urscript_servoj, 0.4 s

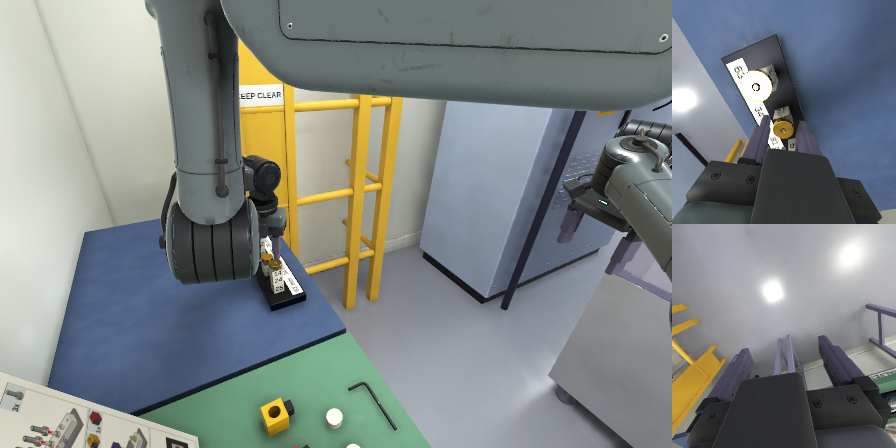R joints -20 8 5 125 32 -108 27, 300 -341 196, 0 0 -100, -87 -50 0, 94. L joints -20 -7 29 108 -59 -86 -139, 262 320 75, 0 0 -100, -20 98 0, 38. Torso joints 667. Base. Camera -324 13 538, 84 20 -50, 25 -97 3
servoj([-0.3426, 0.1471, 0.0891, 2.1808, 0.5593, -1.8934, 0.4767]) # right
rq_move(0) # right
servoj([-0.3493, -0.1239, 0.4984, 1.8935, -1.0233, -1.4993, -2.4238]) # left
rq_move(153) # left
set_torso([0.667])
set_base([0.000, 0.000, 0.0000])

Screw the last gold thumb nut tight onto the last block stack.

servoj([-0.3418, 0.1473, 0.0895, 2.1806, 0.5591, -1.8940, 0.4765]) # right
servoj([-0.4091, -0.1344, 0.4153, 1.9348, -0.6182, -1.4937, -1.8746]) # left
set_base([0.000, 0.000, -0.0001])
